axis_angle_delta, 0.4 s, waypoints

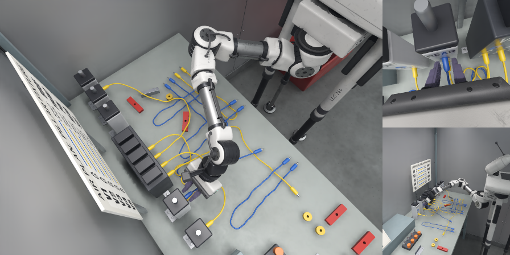R 835 78 1005, 59 -2 -81, -3 -100 0, 26. Base. Camera 885 193 1846, -23 -32 -92, -76 64 -3

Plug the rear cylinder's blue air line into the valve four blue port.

position: -5.2 0.6 4.9; rotation: 0.00 0.02 1.00 12.1
base: 0.0 0.0 0.0
